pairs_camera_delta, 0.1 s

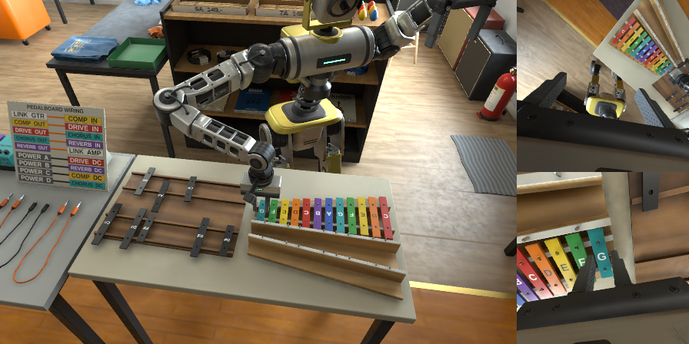R 8 107 1012, 0 71 70, -99 -10 11, 25. L 438 -303 754, 0 71 70, -94 24 -24, 110. Base. Camera 852, 0 -71 -70

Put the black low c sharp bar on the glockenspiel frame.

R: position x=-29 y=-11 z=-11 | L: position x=+0 y=+0 z=+0 | base forward=+0 left=+0 turn_left=+0.0
